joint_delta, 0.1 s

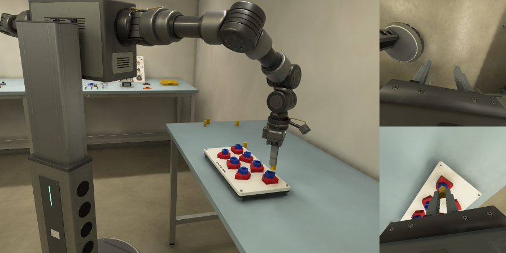R joints 78 109 -114 90 -55 4 160, 134 -734 964, 0 -1 -100, -100 -2 0, 15. L joints 90 78 -110 122 -73 -10 75, 344 480 1005, 0 0 -100, 84 54 0, 56. Torso joints 888. Base. Camera -783 -839 1357, 86 40 -31, 43 -90 4

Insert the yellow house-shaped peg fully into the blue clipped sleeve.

R500500498500502500500496 B500500500
